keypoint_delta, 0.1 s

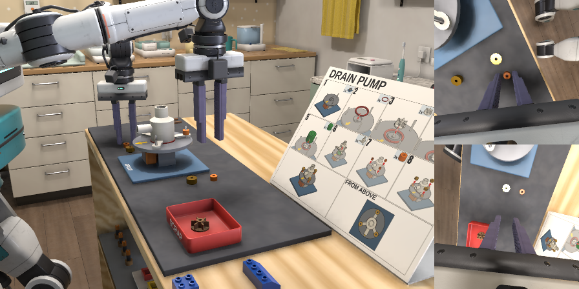R -15 269 860, 0 100 0, 89 0 46, 29. L -259 382 1184, 0 100 1, -100 0 -4, 27. Camera 416, 0 32 95, 100 0 0

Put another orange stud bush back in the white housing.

R500500500 L500505500500501500500501500
